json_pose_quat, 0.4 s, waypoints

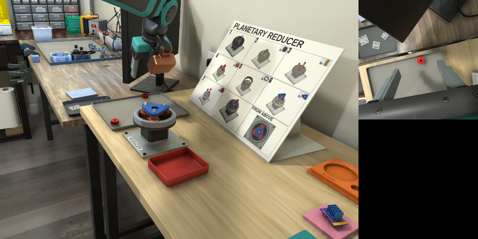R 556 525 102, -4 37 -93, 99 10 0, 74. Camera 255 -378 394, 39 81 -43, 91 -41 5
{"arm": {"position": [0.556, 0.525, 0.102], "rotation": [0.139, -0.657, -0.730, -0.125], "gripper": 0.074}}

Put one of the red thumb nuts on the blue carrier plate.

{"arm": {"position": [0.559, 0.537, 0.057], "rotation": [0.141, -0.726, -0.655, -0.155]}}
